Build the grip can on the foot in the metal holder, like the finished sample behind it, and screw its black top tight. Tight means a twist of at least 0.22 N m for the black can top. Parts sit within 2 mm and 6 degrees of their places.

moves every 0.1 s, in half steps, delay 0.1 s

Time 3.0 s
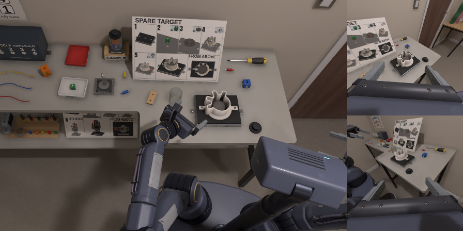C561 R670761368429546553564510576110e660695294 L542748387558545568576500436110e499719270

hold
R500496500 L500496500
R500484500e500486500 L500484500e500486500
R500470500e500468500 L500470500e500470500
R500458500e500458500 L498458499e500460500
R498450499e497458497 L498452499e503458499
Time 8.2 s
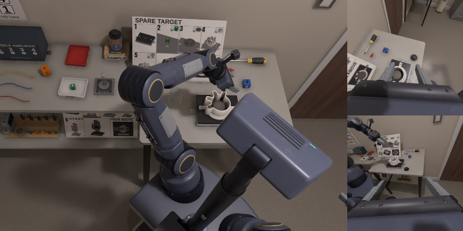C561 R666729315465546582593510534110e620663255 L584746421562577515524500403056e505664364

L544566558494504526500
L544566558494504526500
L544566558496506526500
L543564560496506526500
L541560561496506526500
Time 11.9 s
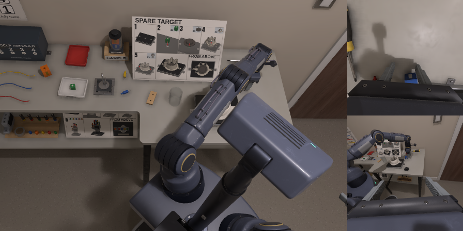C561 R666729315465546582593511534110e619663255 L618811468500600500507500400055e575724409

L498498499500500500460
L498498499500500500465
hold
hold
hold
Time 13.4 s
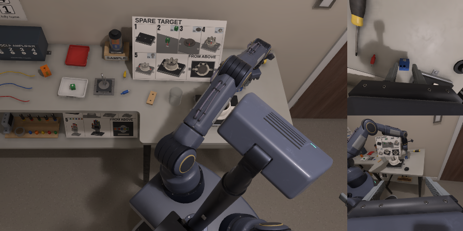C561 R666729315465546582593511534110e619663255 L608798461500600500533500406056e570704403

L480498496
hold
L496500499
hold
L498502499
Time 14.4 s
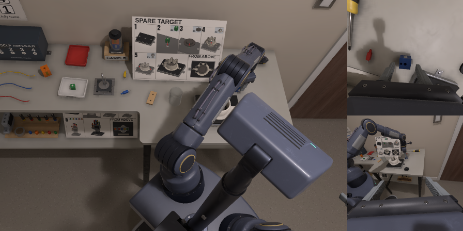C561 R666729315465546582593511534110e619663255 L607807461500600500533500406056e570708405

L499524497
L500512500
L498506499
hold
hold
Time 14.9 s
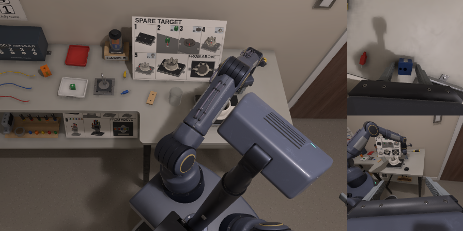C561 R666729315465546582593510534110e619663255 L607811461500600500533500406056e571710406

L498498499500500500460
L498498499500500500460
L498498499500500500460
hold
L498498499500500500460
L498498499500500500466
hold
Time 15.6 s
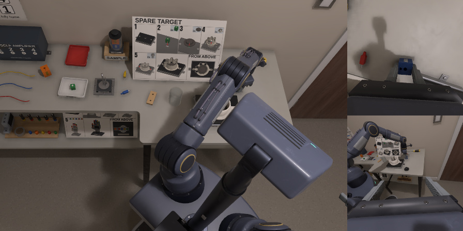C561 R666729315465546582593511534110e619663255 L607811461500600500533500406033e571710406

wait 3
L500486500
L501470498
L499452497
L498442499
L498448499
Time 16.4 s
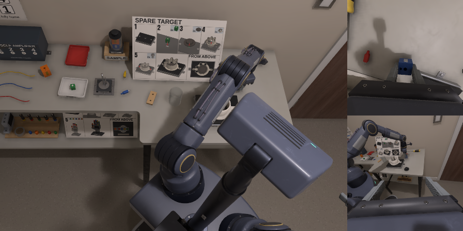C561 R666729315465546582593511534110e619663255 L607802461500600500533500406033e570705404

L496464499
L496482499
L498494499
hold
hold
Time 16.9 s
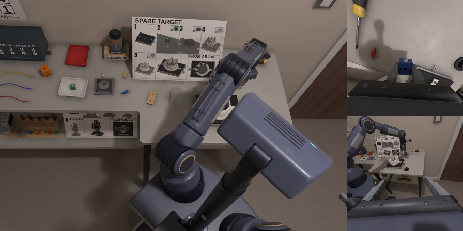C561 R666729315465546582593511534110e619663255 L607798461500600500533500406033e569703403

L480494496498508499500
L458490492497516501500
L429486489497524503500
L408482488496532505500
L397480490495536507500
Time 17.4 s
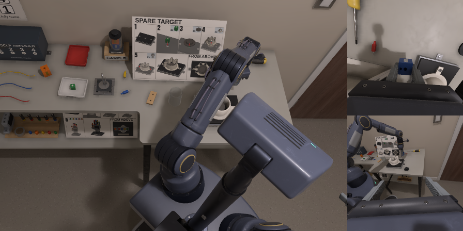C561 R666729315465546582593511534110e619663255 L593795459497600498516498401033e561695403

L395482489495538507500
L399484490495536507500
L399482490495536507500
L397482490495538507500
L396484492497536507500
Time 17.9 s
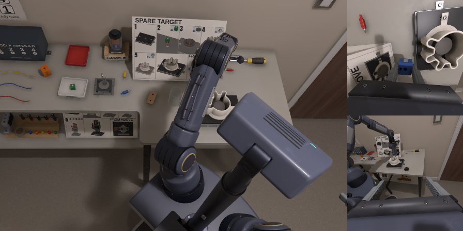C561 R666729315465546582593511534110e619663255 L564790457490599496480494402033e545685401

L395482493499536508500
L397480494499536508500
L398480492499536508500
L399482490498536510500
L396480492499538508500
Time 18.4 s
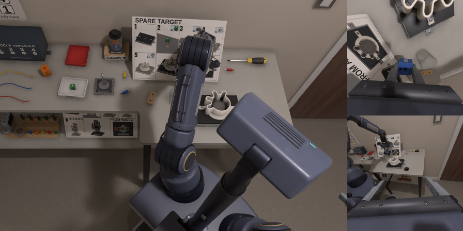C561 R666729315465546582593511534110e620663255 L533785456481598501445490417033e532678397

L394480491499538508500
L399482490501536509500
L398486492503538510500
L399488490503538508500
L395488489502536507500
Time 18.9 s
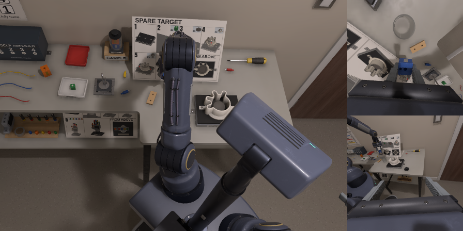C561 R666729315465546582593511534110e620663255 L508782454476597509422487439033e519673390

L397488488503536508500
L399490489503538508500
L399494489503538508500
L399498490504536506500
L400500493507536505500
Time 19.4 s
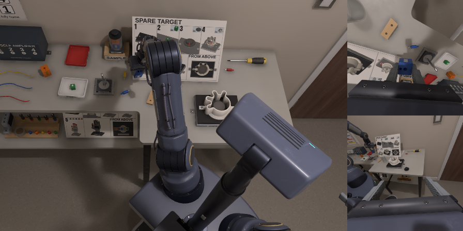C561 R666729315465546582593511534110e620663255 L480780452475595521407483469033e508671384

L402500494506536507500
L417498493504530506500
L439496496503522503500
L465496497504514501500
L484498498
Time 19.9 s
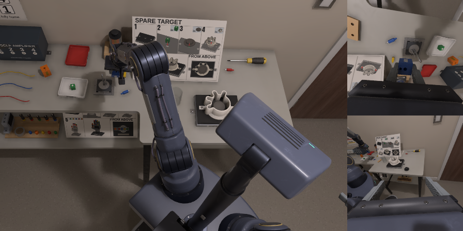C561 R666729315465546582593510534110e620663255 L460780451478593531402480492033e500672382

L494500498
L496500499499502502500
hold
hold
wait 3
L501500498
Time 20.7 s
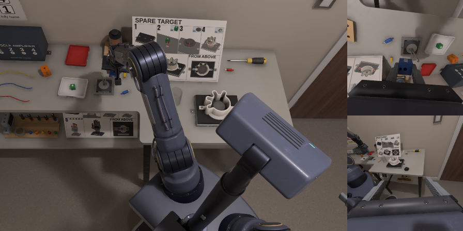C561 R666729315465546582593510534110e620663255 L459781451478593531402479493033e499673382

hold
L501498498
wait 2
L482500502501500498500
L464502503
L449502504
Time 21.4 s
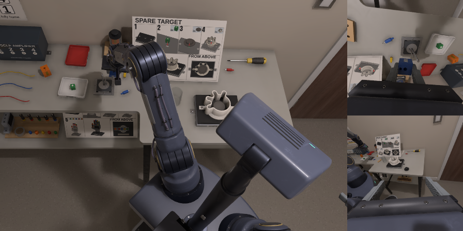C561 R666729315465546582593510534110e620663255 L457781451479593531402480493033e498674383

L445502504
L459506501
L475512499502498501500
L490510498
L499508497500500500500
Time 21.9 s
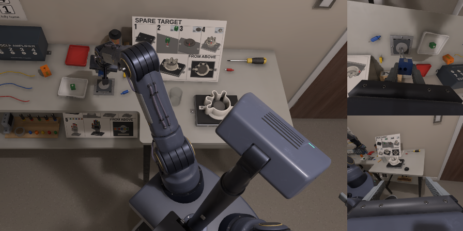C561 R666729315465546582593510534110e620663255 L446783452478593531402480492033e493677386

L501504498
L500504500
hold
L499500502498500499500
L497500503491500495500
